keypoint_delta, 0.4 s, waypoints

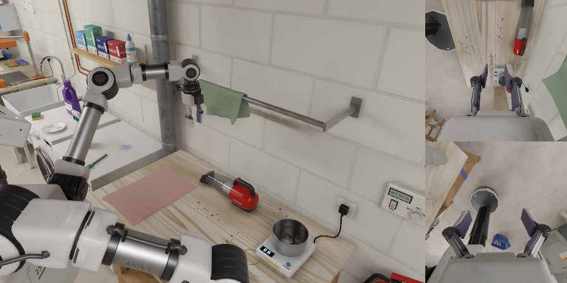R 15 617 302, 0 100 0, 0 0 -100, 96. L -75 561 1146, 5 100 5, 72 -7 69, 34. Camera 1100, 0 50 87, 100 1 0

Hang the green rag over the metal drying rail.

done
